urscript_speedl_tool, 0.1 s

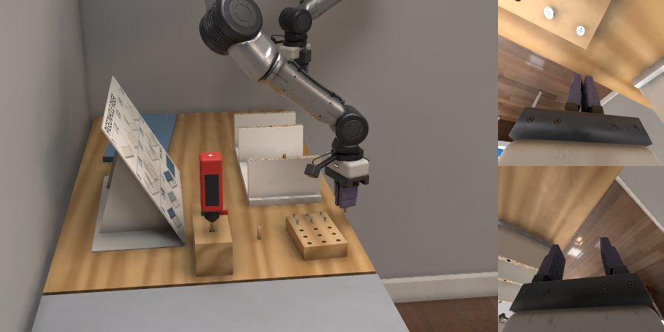R 127 538 2121, -1 100 0, 62 0 78, 60. L 205 650 1486, 0 100 0, -44 0 90, 6. Base. Camera 1477, 0 36 93, 100 1 0

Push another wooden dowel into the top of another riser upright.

speedl(in_tool([0.000, 0.000, 0.000, 0.00, 0.00, 0.00]), a=5) # right
rq_move(92) # right
speedl(in_tool([-0.006, 0.102, -0.207, 0.00, 0.00, 0.00]), a=5) # left
rq_move(255) # left
set_base([0.000, 0.000, 0.00])
